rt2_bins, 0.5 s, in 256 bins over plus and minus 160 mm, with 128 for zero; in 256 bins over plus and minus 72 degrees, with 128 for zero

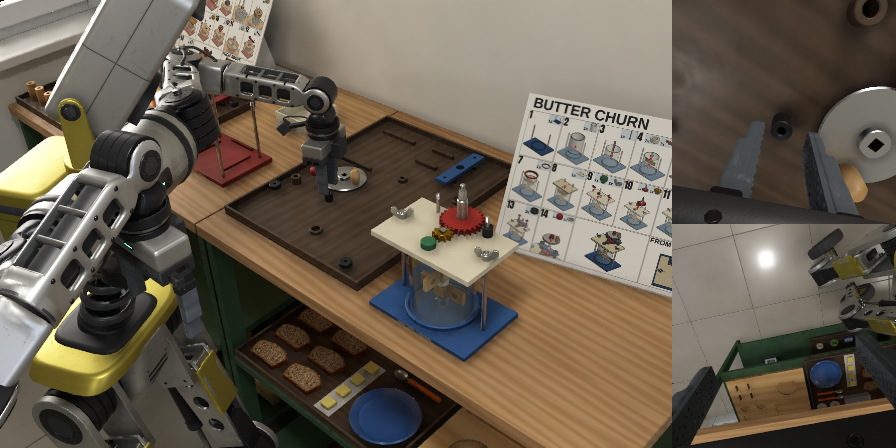R 249 -198 331, 0 0 -100, -91 41 0, 110. L 168 516 50, 0 0 -100, 11 99 0, 32. Base. Camera 756 -806 970, -33 75 -58, 93 35 -7

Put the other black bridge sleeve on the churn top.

0 128 128 128 128 128 128 0 128 127 124 128 128 128 188 128 128 128
